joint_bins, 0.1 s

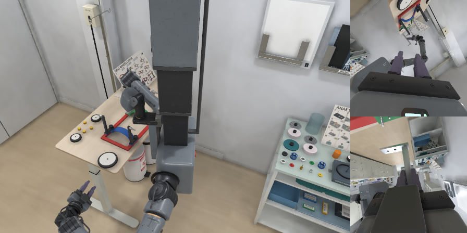R joints 126 21 127 87 -7 91 136, 217 -615 1074, -74 33 -58, -43 -90 3, 15. L joints 64 75 -62 116 -32 54 17, 414 162 1139, -13 -97 -20, 65 -23 72, 31. Torso joints 387. Base. Camera -66 856 2228, 6 -75 -66, -100 -8 -1

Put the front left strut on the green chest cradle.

126 133 133 126 127 123 130 0 128 128 128 128 128 128 128 85 128 128 128 128
